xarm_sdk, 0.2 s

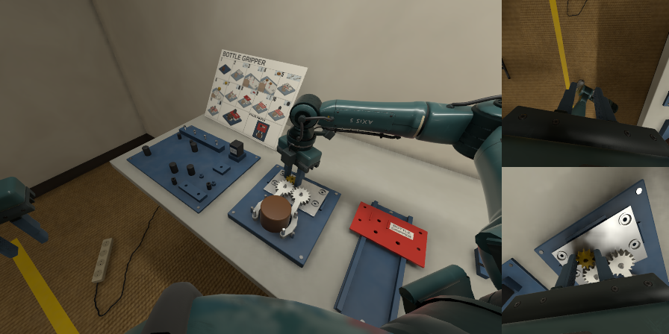R 456 -267 869, 0 0 -100, -96 -29 0, 32. L 399 309 937, 0 0 -100, 36 -93 0, 32. Base. Head -18 42. Camera 109 -26 1277, 71 -23 -67, -31 -95 0
right.set_servo_cartesian([455.9, -266.9, 869.2, 180.0, 0.0, -72.9])
right.set_gripper_position(250)
left.set_servo_cartesian([399.4, 308.9, 937.4, -179.9, 0.1, 21.0])
left.set_gripper_position(250)
base.move(0.0, 0.0, 0.0)
head.move(-18.0, 42.0)

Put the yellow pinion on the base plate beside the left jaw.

right.set_gripper_position(365)
base.move(0.0, 0.1, 0.0)
head.move(-17.9, 42.0)
